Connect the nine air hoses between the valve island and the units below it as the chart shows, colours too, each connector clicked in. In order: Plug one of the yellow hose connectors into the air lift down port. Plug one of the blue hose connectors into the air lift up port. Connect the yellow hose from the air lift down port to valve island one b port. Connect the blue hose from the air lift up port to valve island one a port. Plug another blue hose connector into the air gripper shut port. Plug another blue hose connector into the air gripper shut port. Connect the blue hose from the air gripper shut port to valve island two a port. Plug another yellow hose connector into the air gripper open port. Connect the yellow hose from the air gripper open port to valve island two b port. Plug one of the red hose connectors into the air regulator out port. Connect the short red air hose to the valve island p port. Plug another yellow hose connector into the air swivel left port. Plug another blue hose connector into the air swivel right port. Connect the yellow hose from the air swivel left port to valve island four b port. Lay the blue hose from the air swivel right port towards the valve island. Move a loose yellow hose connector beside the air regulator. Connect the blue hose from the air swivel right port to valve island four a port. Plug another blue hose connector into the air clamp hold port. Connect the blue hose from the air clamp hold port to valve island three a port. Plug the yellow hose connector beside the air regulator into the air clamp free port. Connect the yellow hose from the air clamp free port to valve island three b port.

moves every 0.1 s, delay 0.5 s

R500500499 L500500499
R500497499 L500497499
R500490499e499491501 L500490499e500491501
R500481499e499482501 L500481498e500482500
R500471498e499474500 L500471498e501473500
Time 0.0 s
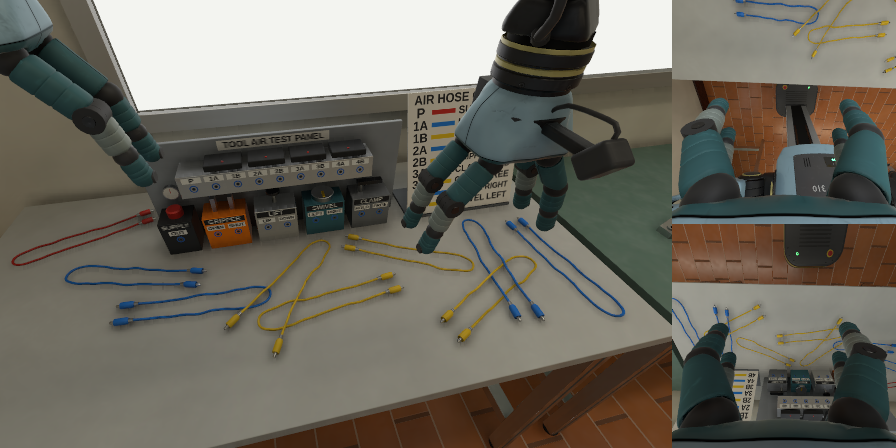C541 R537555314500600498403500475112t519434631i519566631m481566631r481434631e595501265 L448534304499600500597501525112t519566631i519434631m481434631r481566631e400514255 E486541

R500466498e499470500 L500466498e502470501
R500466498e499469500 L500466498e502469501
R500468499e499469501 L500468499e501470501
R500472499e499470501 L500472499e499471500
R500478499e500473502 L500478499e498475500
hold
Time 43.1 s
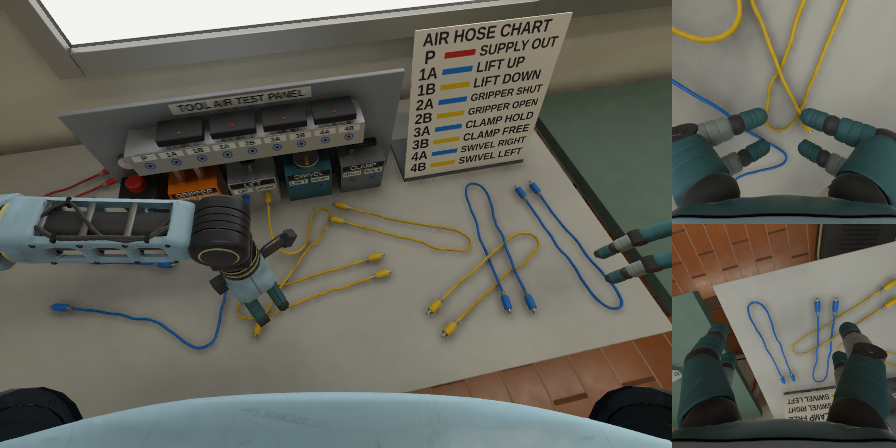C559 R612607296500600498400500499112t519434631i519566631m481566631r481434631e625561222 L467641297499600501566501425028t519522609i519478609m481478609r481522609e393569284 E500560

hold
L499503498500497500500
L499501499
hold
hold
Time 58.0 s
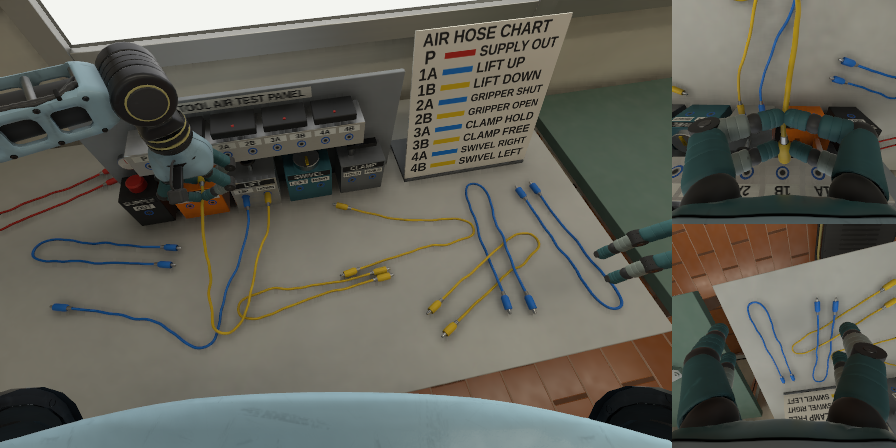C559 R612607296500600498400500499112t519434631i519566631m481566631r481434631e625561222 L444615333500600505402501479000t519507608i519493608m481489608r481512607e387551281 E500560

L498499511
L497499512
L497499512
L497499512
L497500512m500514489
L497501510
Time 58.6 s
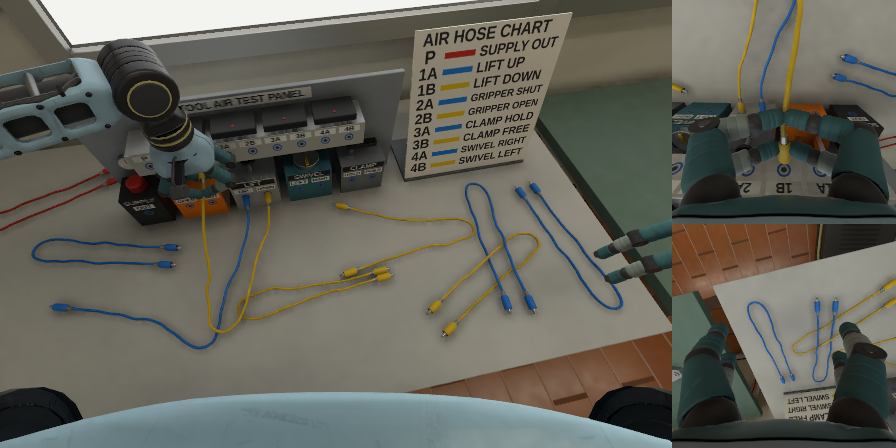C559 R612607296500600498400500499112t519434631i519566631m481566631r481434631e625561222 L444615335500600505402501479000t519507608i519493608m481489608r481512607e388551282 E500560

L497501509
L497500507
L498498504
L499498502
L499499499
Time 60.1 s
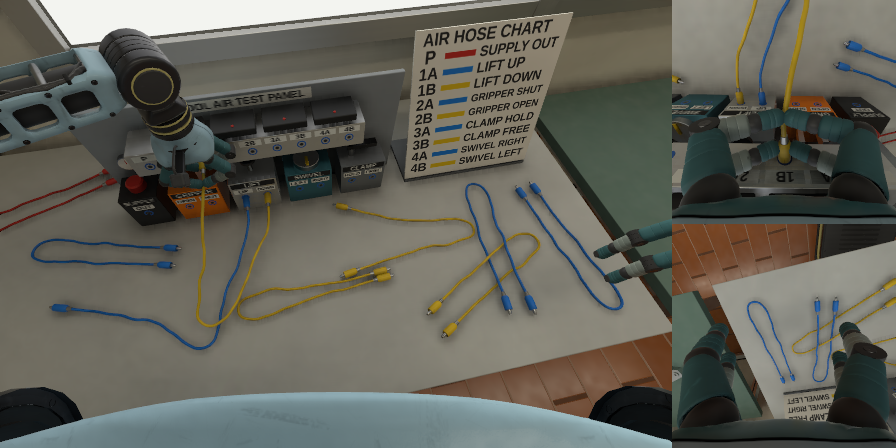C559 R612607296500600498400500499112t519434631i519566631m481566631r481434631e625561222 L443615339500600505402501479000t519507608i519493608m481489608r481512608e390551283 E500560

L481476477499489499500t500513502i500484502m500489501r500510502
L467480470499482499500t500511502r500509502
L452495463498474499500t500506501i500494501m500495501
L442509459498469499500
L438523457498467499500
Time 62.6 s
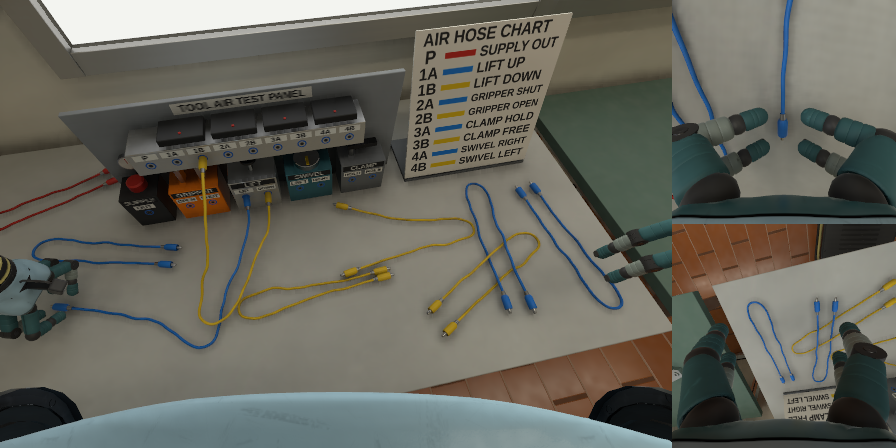C559 R612607296500600498400500499112t519434631i519566631m481566631r481434631e625561222 L378647293502600501492501400028t519522609i519478609m481478609r481522609e373551229 E500560

hold
L501499500
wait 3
L502511500t500495500i500505500m500505500r500495500
L503521501500501500500
L503528501t500495500i500505500m500505500r500495500
L503528501t500495500i500505500m500505500r500495500
L501523500t500495500i500505500m500505500r500495500
L501517500t500495500i500505500m500505500r500495500
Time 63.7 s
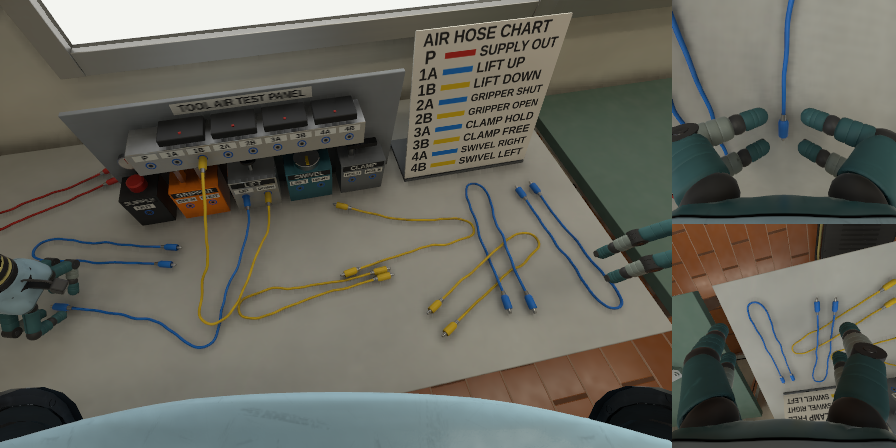C559 R612607296500600498400500499112t519434631i519566631m481566631r481434631e625561222 L378647293502600501492501400028t519522609i519478609m481478609r481522609e373551230 E500560

L500511499t500495500i500505500m500505500r500495500
L501509498t500495500i500505500m500499501r500501501
L500509499t500496501i500504501
L500509499t500496501i500504501
L500508499t500496501i500504501
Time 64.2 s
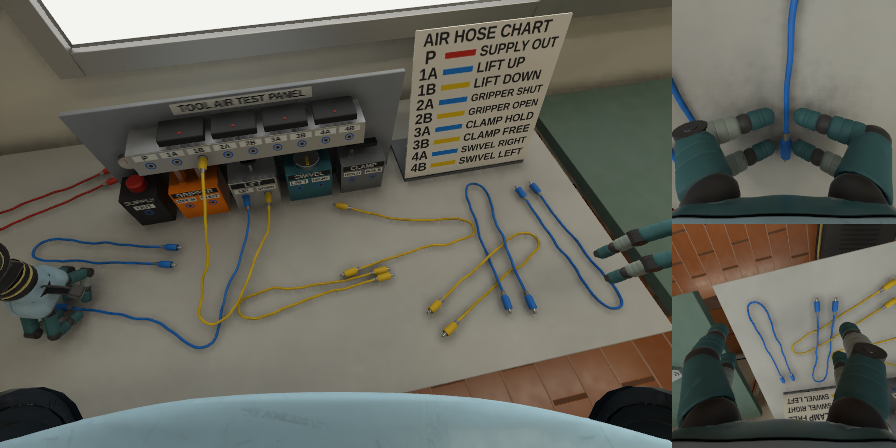C559 R612607296500600498400500499112t519434631i519566631m481566631r481434631e626561222 L379656294502600501491501400014t519515609i519485609m481484609r481515609e373552236 E500560

L500507499t500496501
L500504499t500499500i500502499m500502500r500498500
L500500499t500496497i500508495m500508496r500492496
L500494499t500492494i500513490m500514491r500487491
L500486499t500491493i500514489m500514490r500486490
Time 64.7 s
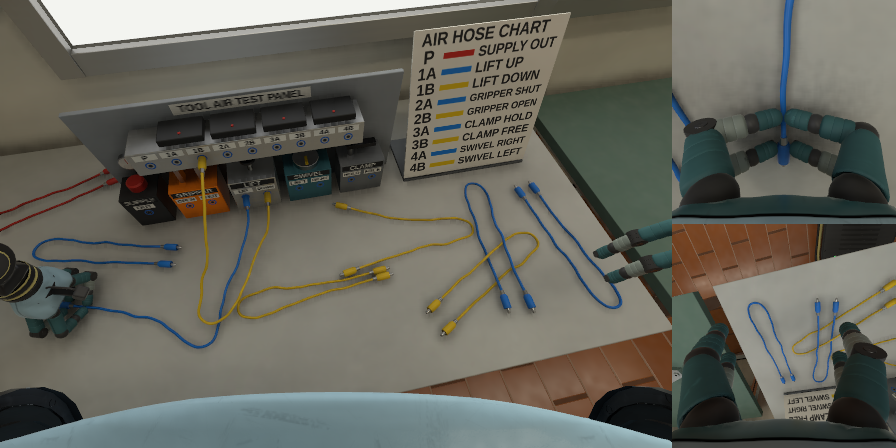C559 R612607297500600498400500499112t519434631i519566631m481566631r481434631e625561223 L378657295502600501491502400000t519508608i519491608m481487607r481513607e372553238 E500560

L500475499i500514489
L501468498
L501468498
L501473498
L500482499
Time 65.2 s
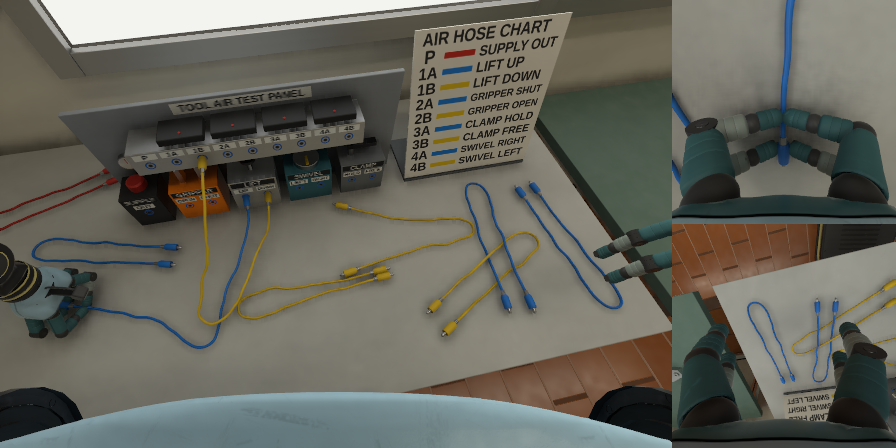C559 R612607296500600498400500499112t519434631i519566631m481566631r481434631e625561222 L379657294502600501491501400000t519506608i519492608m481488607r481512607e373553236 E500560

hold
hold
hold
hold
L509491504500506500500
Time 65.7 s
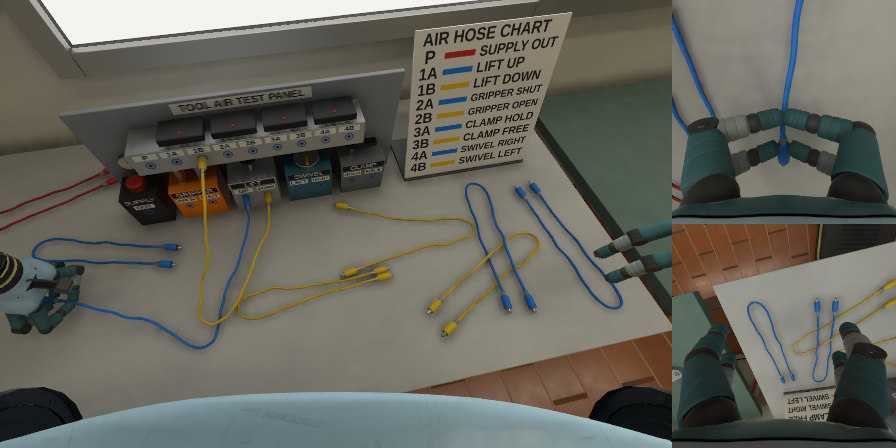C559 R612607296500600498400500499112t519434631i519566631m481566631r481434631e625561223 L379647294502600501491501400000t519506608i519493608m481488607r481511607e373550230 E500560

L519483511500513500500
L534473521500524501500
L546466530500532501500
L555461536501538501500m500513490
L559458539501540501500
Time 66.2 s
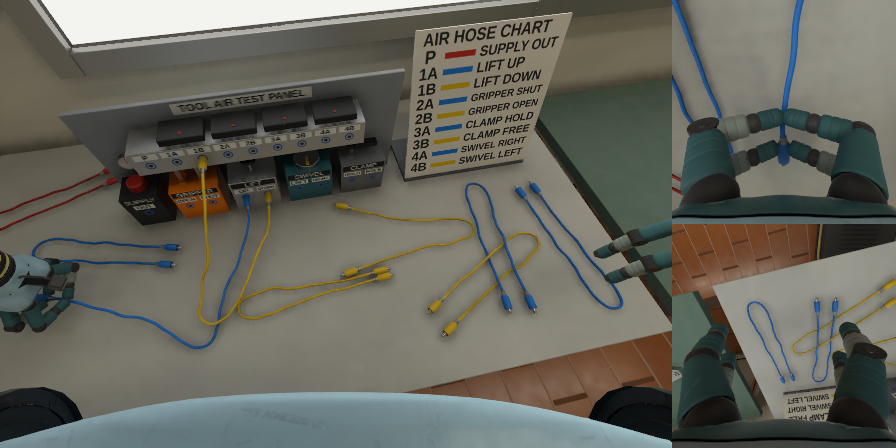C559 R612607296500600498400500499112t519434631i519566631m481566631r481434631e625561222 L379644294502600501491501400000t519506608i519493608m481488607r481511607e374550229 E500560

L561457540501541501500
L561456539501541501500
L562457538501541501500
L563460536501541500500e511497559
L564468533501540500500e515495559
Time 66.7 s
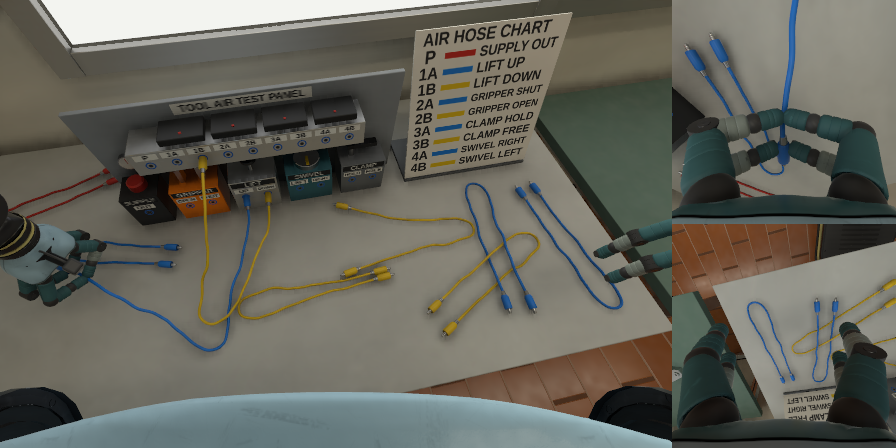C559 R612607296500600498400500499112t519434631i519566631m481566631r481434631e625561222 L393633303501600501457501410000t519506608i519493608m481488607r481511607e373551234 E500560

L562479529501538500500e519494557
L552492524502531500500
L541501519502524500500
L524504516501515500500
L512503513
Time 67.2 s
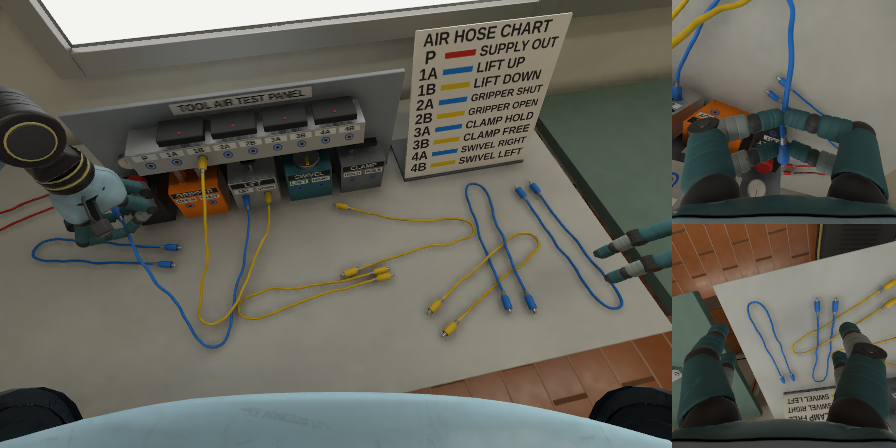C559 R612607296500600498400500499112t519434631i519566631m481566631r481434631e625561222 L417618319501600501417501445000t519506608i519493608m481488607r481511607e374552253 E500560

L503501511
L500500508
L499500505
hold
hold
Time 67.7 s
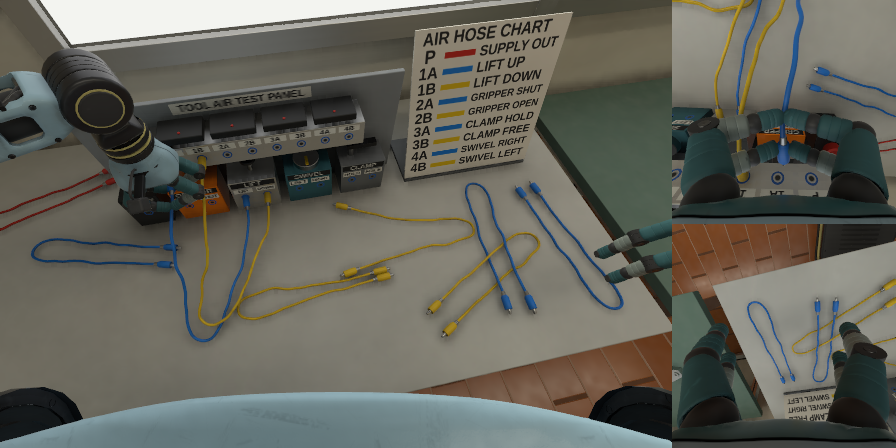C559 R612607296500600498400500499112t519434631i519566631m481566631r481434631e625561222 L433615328500600502403501477000t519506608i519493608m481488607r481511607e381551271 E500560

hold
hold
hold
hold
L498500499
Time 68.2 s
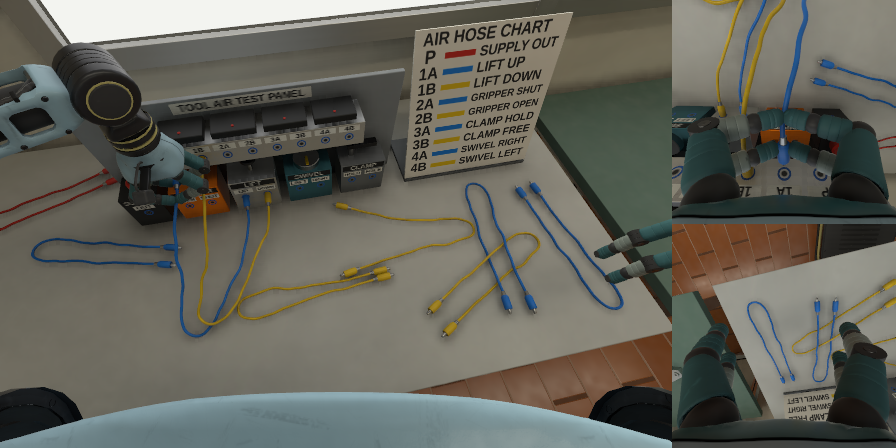C559 R612607296500600498400500499112t519434631i519566631m481566631r481434631e625561222 L434615331501600502402501479000t519506608i519493608m481488607r481511607e383551274 E500560

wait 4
L499499502
L498498505
L498498508
L497498510
L497498512
L496498513
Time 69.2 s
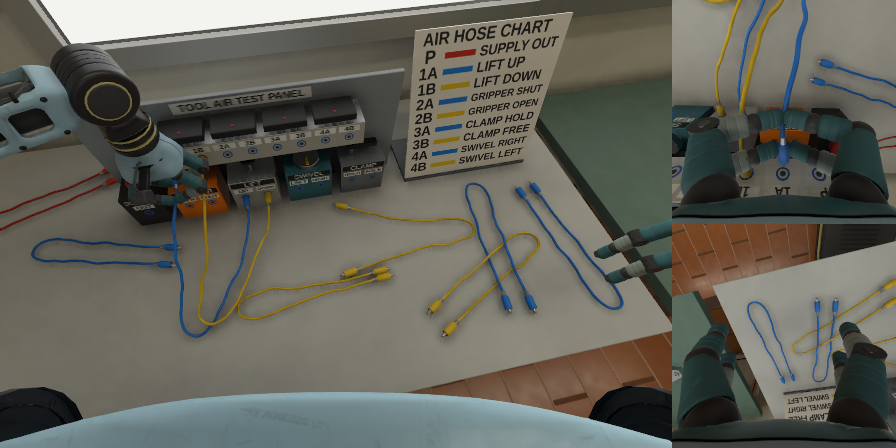C559 R612607296500600498400500499112t519434631i519566631m481566631r481434631e625561222 L433615331501600502402501479000t519506608i519493608m481488607r481511607e383551274 E500560

L497499513
L496499512
L496500511501500500500
L496501509
L497500507
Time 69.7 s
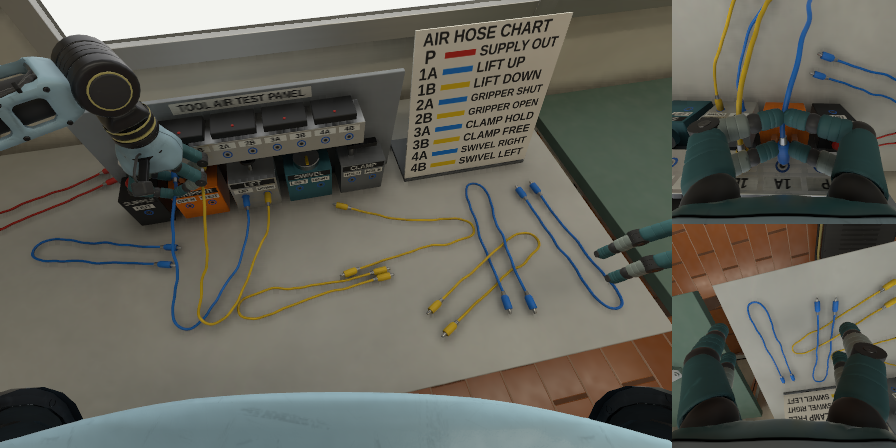C559 R612607296500600498400500499112t519434631i519566631m481566631r481434631e625561222 L432615334501600502402501479000t519506608i519493608m481488607r481511607e384551275 E500560

L497499505m500514490
L498498502
L499499499
L499499497
L500500496r500487490
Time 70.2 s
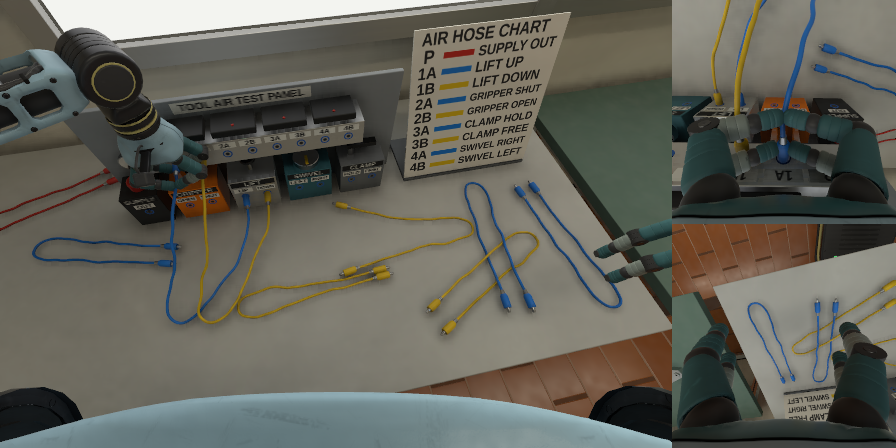C559 R612607297500600498400500499112t519434631i519566631m481566631r481434631e625561223 L432615338501600503402501479000t519506608i519493608m481488607r481511607e385551278 E500560

hold
hold
hold
L499499497
hold
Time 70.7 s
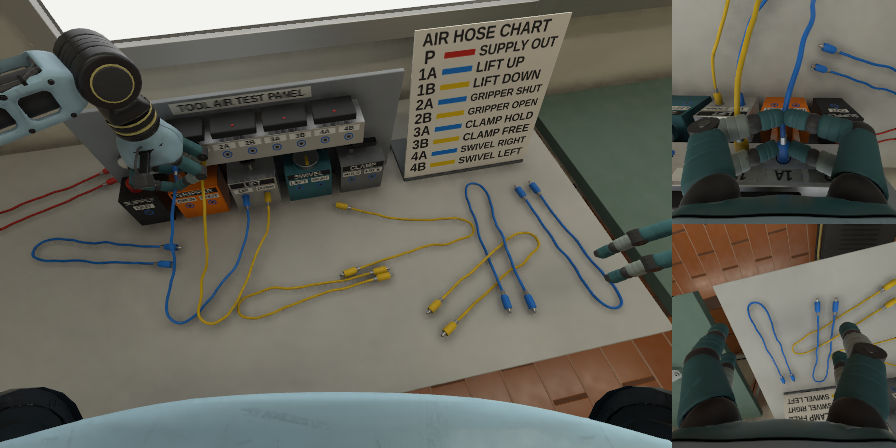C559 R612607296500600498400500499112t519434631i519566631m481566631r481434631e625561222 L432615337501600503402501479000t519506608i519493608m481488608r481511607e384551277 E500560

hold
L499498497t500493494i500511491m500512491r500489492
L499495496t500502498i500501497m500504496r500497497
L499486494500501500500t500511500i500489500m500494500r500507500
L501478492500503500500t500515501i500485501m500490501r500511501
L506475488500509500500t500514502i500484502m500489502r500512502
L512480486500516500500t500508501i500491502m500493502r500507502e500492499
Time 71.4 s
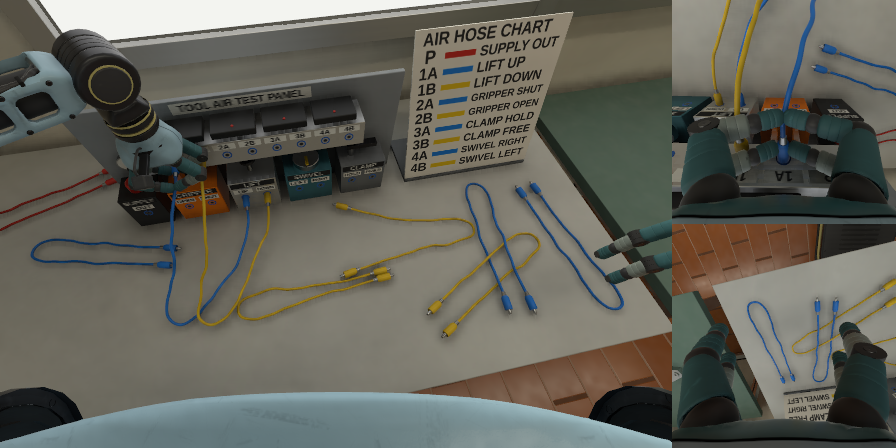C559 R612607296500600498400500499112t519434631i519566631m481566631r481434631e625561221 L432615336501600503402501479000t519506608i519493608m481488608r481511607e384551276 E500560

L521487482499525500500m500497501e502494503
L530493478499533500500t500500499e504496506
L536498474499538500500t500499500e507496509
L539500472499541500500e507498511
L540501473499542500500
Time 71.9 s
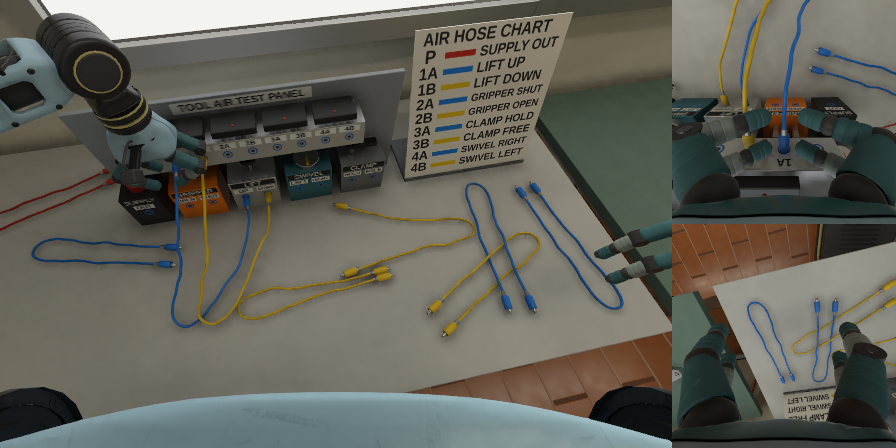C559 R612607296500600498400500499112t519434631i519566631m481566631r481434631e625561222 L433609335501600503401501484025t519521609i519480609m481479609r481521609e384550276 E500560

L540501475499543500500
L538501478499542500500
L535501481499539500500
L530500484499533500500
L523499488499527500500
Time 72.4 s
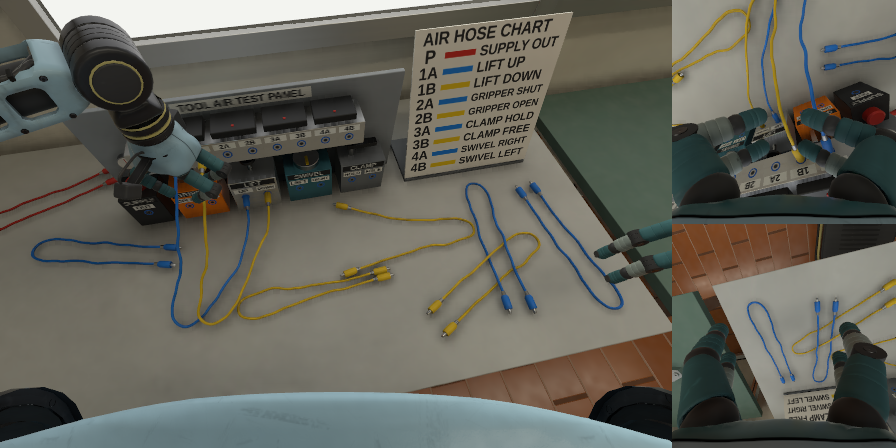C559 R612607296500600498400500499112t519434631i519566631m481566631r481434631e625561222 L445607326501600502404501528028t519522609i519478609m481478609r481522609e385548277 E500560

L514499492
L507499495500509500500
hold
hold
hold
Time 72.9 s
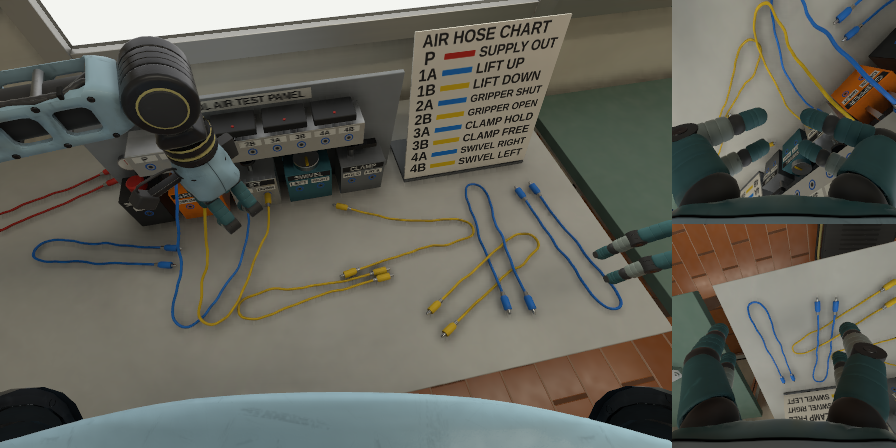C559 R612608296500600498400500499112t519434631i519566631m481566631r481434631e625561222 L459608319501600500430501572028t519522609i519478609m481478609r481522609e390549284 E500560

B500501501
B503507509
B508519524
L496501500500500499500 B513533541
B516545555
B519553566
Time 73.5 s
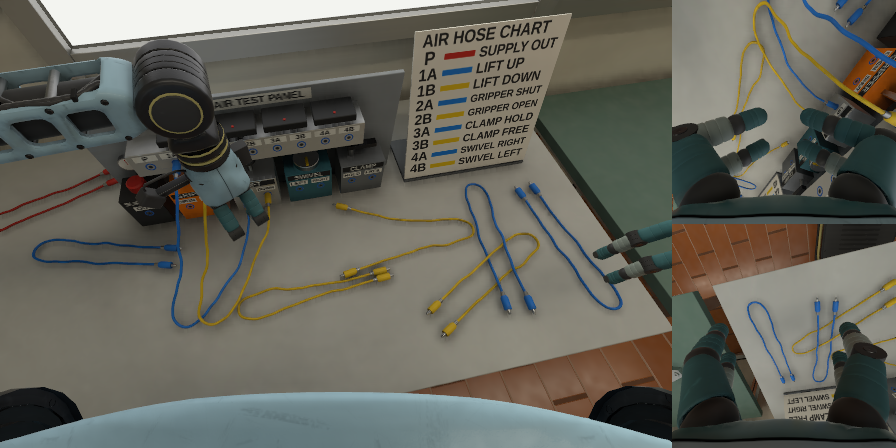C559 R612608296500600498400500499112t519434631i519566631m481566631r481434631e625561222 L462607318500600499439501579028t519522609i519478609m481478609r481522609e392549286 E500560

B520558571
B521558572
L502498497 B519554567
B517546558
B513536544
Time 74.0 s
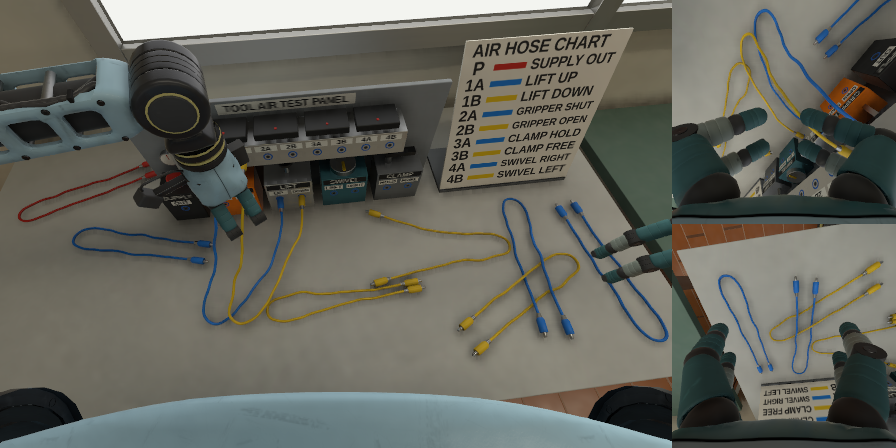C559 R611608296500600498400499498112t519434631i519566631m481566631r481434631e623561223 L460607318500600499439501579028t519522609i519478609m481478609r481522609e389549286 E500560

B508522528
hold
hold
hold
hold
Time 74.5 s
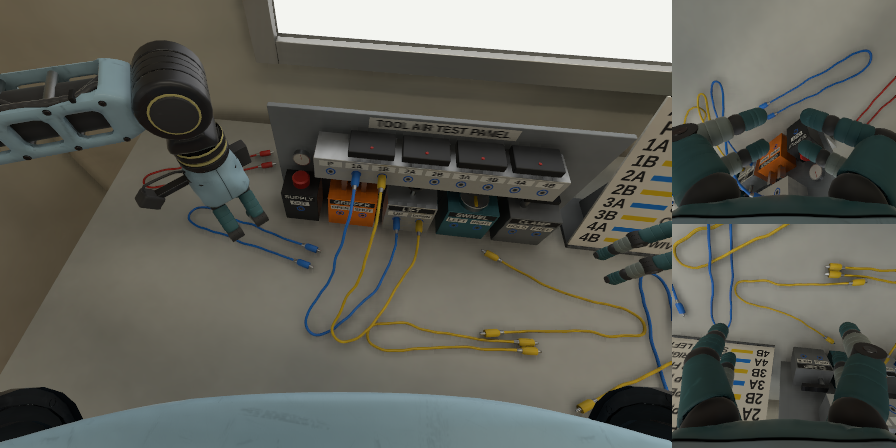C559 R613607296500600498400500499112t519434631i519566631m481566631r481434631e626561221 L462608318501600499439501579028t519522609i519478609m481478609r481522609e393549285 E500560

hold
hold
hold
hold
hold
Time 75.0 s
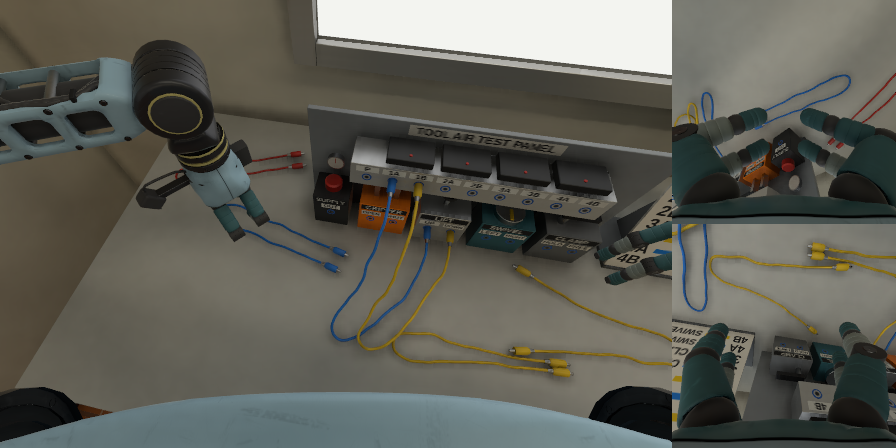C559 R612608296500600498400500499112t519434631i519566631m481566631r481434631e624561222 L462607318501600500439501579028t519522609i519478609m481478609r481522609e391549286 E500560

hold
hold
hold
L507510498500508500500
L516521497500518500500
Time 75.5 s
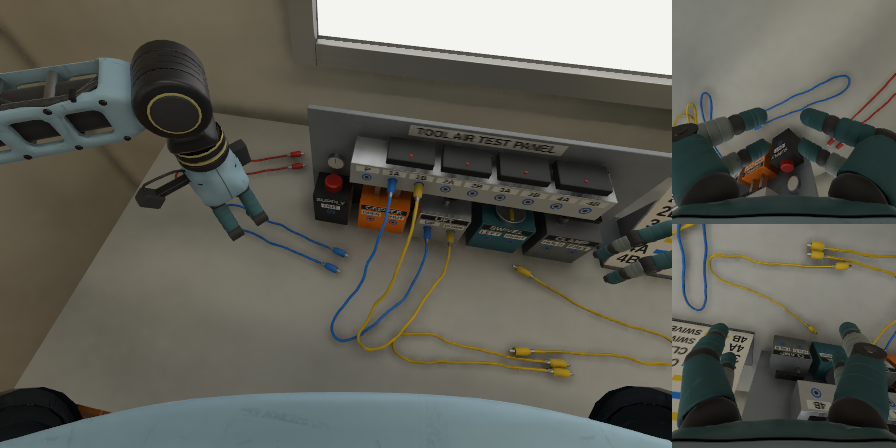C559 R612608296500600498400500499112t519434631i519566631m481566631r481434631e625561222 L462608318501600499439501579028t519522609i519478609m481478609r481522609e392549286 E500560

L527534496500529501500
L534543495500536501500
L538548494500540501500
L540551493500542500500
L540550494500543500500e538521522
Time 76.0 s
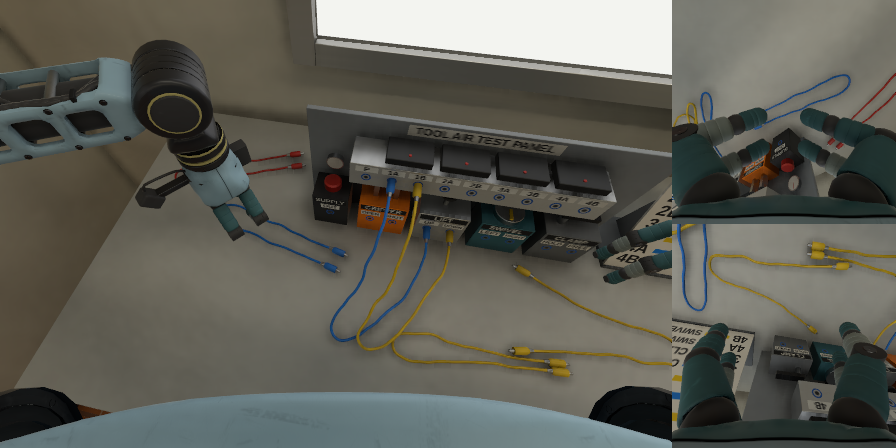C559 R612608296500600498400500499112t519434631i519566631m481566631r481434631e625561222 L462608318501600499440501580028t519522609i519478609m481478609r481522609e392549286 E500560

L540548496501543500500e540520520
L537546500501542500500e539518517
L534544504501540499500e539518514
L527541505501533499500
L520536506501525499500
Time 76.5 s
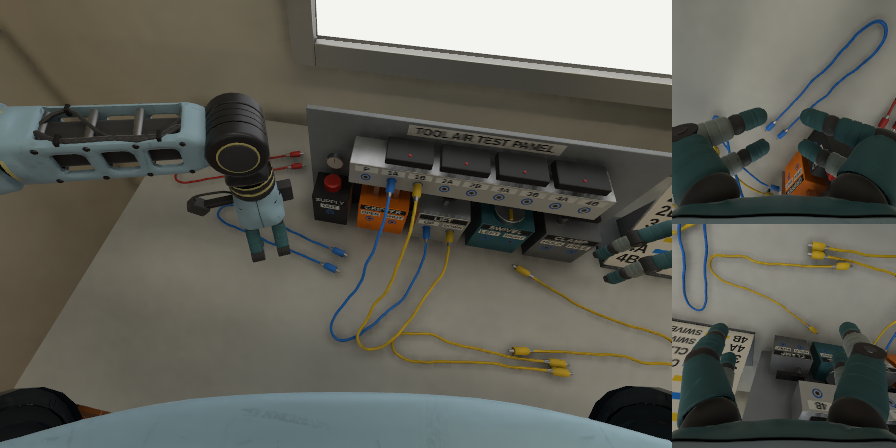C559 R612608296500600498400500499112t519434631i519566631m481566631r481434631e625561222 L474623317499600498480501598028t519522609i519478609m481478609r481522609e402556295 E500560

L511525503501516499500
L505514502
hold
L500502499501501500500
hold
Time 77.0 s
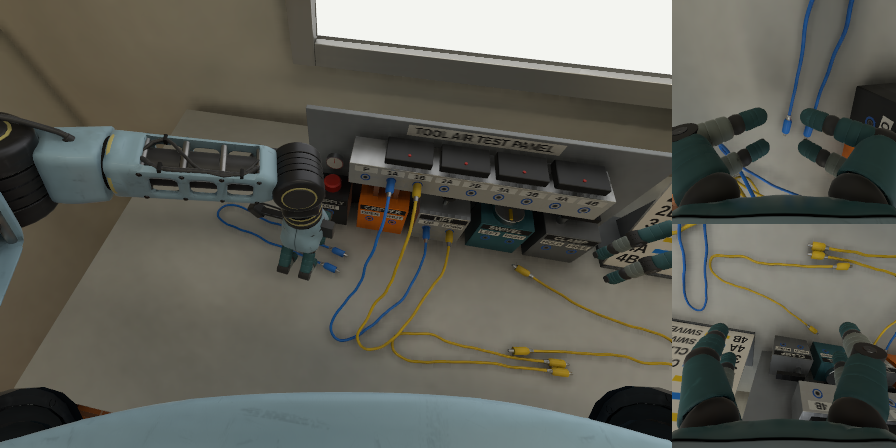C559 R612608296500600498400500499112t519434631i519566631m481566631r481434631e625561222 L488641318498600499533502594028t519522609i519478609m481478609r481522609e417563301 E500560

hold
L500511498501499500500t500495500i500505500m500505500r500495500
L501521497500498500500
L501528497t500495500i500505500m500505500r500495500
L500527498t500495500i500505500m500505500r500495500
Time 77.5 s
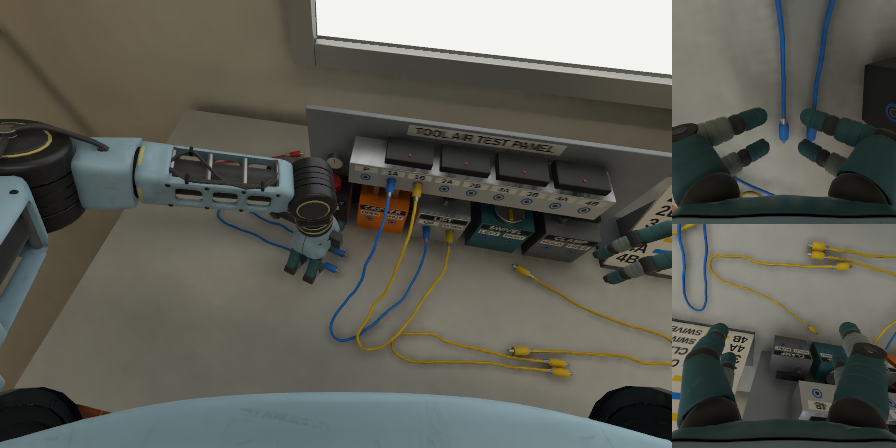C559 R612608296500600498400500499112t519434631i519566631m481566631r481434631e625561222 L491648319498600500546501589028t519522609i519478609m481478609r481522609e422566302 E500560

L500523499t500495500i500505500m500505500r500495500
L500517498t500495500i500505500m500505500r500495500
L500511499t500495500i500505500m500505500r500495500
L499510499t500495500i500505500m500500501r500501501
Lt500495501i500505501m500499501
